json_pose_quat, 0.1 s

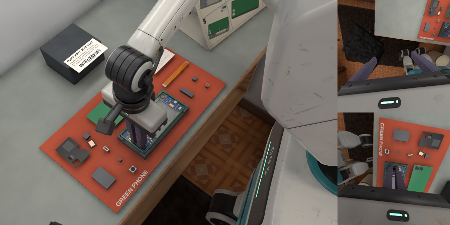R 403 -54 40, 0 0 -100, 96 -28 0, 9. L 352 284 235, 0 0 -100, 0 -100 0, 128. Camera 229 229 709, 17 -48 -86, -93 -37 2
{"right": {"position": [0.403, -0.054, 0.040], "rotation": [0.002, 0.799, 0.601, 0.001], "gripper": 0.009}, "left": {"position": [0.352, 0.284, 0.235], "rotation": [0.000, 1.000, 0.000, 0.001], "gripper": 0.128}}

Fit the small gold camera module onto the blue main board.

{"right": {"position": [0.403, -0.054, 0.036], "gripper": 0.006}}
